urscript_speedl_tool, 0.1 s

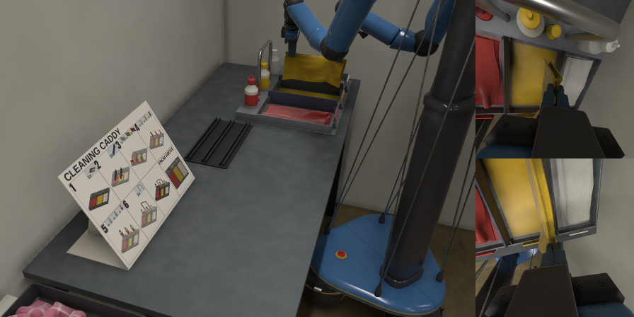R 422 695 1778, 7 97 23, 26 -24 93, 5. L 231 693 1832, 6 97 23, 26 -24 94, 7. Base. Camera 1708, 0 56 83, 100 0 0

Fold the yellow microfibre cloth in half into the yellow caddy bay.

speedl(in_tool([-0.002, 0.067, 0.014, 0.00, -0.02, 0.07]), a=5) # right
rq_move(243) # right
speedl(in_tool([-0.006, 0.078, 0.013, 0.00, -0.04, 0.09]), a=5) # left
rq_move(237) # left
set_base([0.000, 0.000, 0.00])
